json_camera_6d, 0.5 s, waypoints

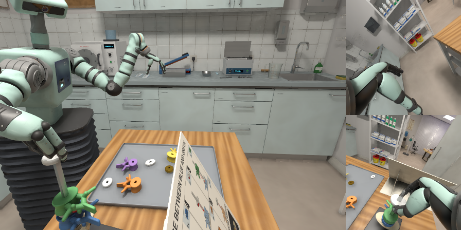R -204 65 332, 12 70 70, 95 13 -29, 16, tips 13 19 104, 13 59 106, 5 36 57. L -99 -247 1147, 1 93 37, -98 8 -17, 81, tips 13 10 103, 18 -89 104, 3 -90 105. Base. Camera 1305, -1 -93 -37
{"right": {"position": [-0.204, 0.065, 0.332], "rotation": [0.291, -0.699, 0.654, 0.949, 0.127, -0.287], "gripper": 0.016, "thumb": [0.013, 0.019, 0.104], "index": [0.013, 0.059, 0.106], "middle": [0.005, 0.036, 0.057]}, "left": {"position": [-0.099, -0.247, 1.147], "rotation": [0.189, 0.366, -0.911, -0.982, 0.077, -0.172], "gripper": 0.081, "thumb": [0.013, 0.010, 0.103], "index": [0.018, -0.089, 0.104], "middle": [0.003, -0.090, 0.105]}, "base": [0.000, 0.000, 0.000]}

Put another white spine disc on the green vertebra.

{"right": {"position": [-0.204, 0.077, 0.337], "rotation": [0.291, -0.699, 0.654, 0.949, 0.127, -0.288], "gripper": 0.001, "thumb": [0.013, 0.023, 0.103], "index": [0.014, 0.055, 0.104], "middle": [0.005, 0.037, 0.057]}, "left": {"position": [-0.100, -0.247, 1.146], "rotation": [0.189, 0.366, -0.911, -0.982, 0.077, -0.172], "gripper": 0.081, "thumb": [0.013, 0.010, 0.103], "index": [0.018, -0.089, 0.104], "middle": [0.003, -0.090, 0.105]}, "base": [0.000, 0.000, 0.000]}
